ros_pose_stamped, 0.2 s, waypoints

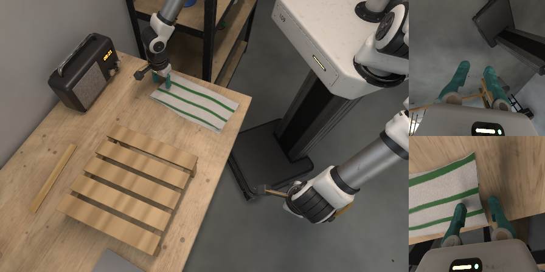R 548 -203 29, -1 1 -100, 61 -80 -1, 40. L 363 367 115, -25 -19 -95, -75 -58 31, 26. Camera 658 425 771, -20 -42 -88, -92 38 3
right_pose: {position: {x: 0.5477, y: -0.2032, z: 0.0292}, orientation: {x: -0.948, y: -0.320, z: 0.001, w: 0.005}}
right_gripper: {position: 0.0400}
left_pose: {position: {x: 0.3628, y: 0.3672, z: 0.1152}, orientation: {x: 0.886, y: -0.435, z: -0.069, w: 0.141}}
left_gripper: {position: 0.0262}

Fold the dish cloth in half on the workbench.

right_pose: {position: {x: 0.5445, y: -0.1988, z: 0.0403}, orientation: {x: -0.947, y: -0.320, z: 0.006, w: 0.018}}
left_pose: {position: {x: 0.3624, y: 0.3673, z: 0.1153}, orientation: {x: 0.886, y: -0.435, z: -0.069, w: 0.141}}
